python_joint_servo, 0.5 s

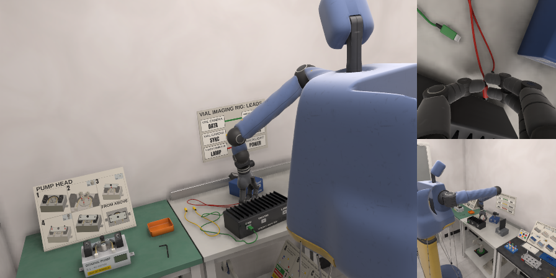R joints 96 25 -123 103 -67 -7 -126, 732 -159 42, 6 -16 -99, 37 -91 17, 1, tips 0 -15 159, 15 5 161, -15 12 161. Torso joints 827. Base. Camera -505 833 860, 81 -52 -29, -56 -82 -11
arm.servo_j([1.680, 0.443, -2.153, 1.793, -1.166, -0.121, -2.204])
arm.gripper.move(0.001)
arm.move_thumb(0.000, -0.015, 0.159)
arm.move_index(0.015, 0.005, 0.161)
arm.move_middle(-0.015, 0.012, 0.161)
torso.move(0.827)
base.move(0.000, 0.000, 0.000)

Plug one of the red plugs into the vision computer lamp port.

arm.servo_j([1.661, 0.614, -2.082, 1.762, -1.245, -0.025, -1.652])
arm.gripper.move(0.000)
arm.move_thumb(0.000, -0.003, 0.152)
arm.move_index(0.015, -0.006, 0.155)
arm.move_middle(-0.015, 0.001, 0.155)
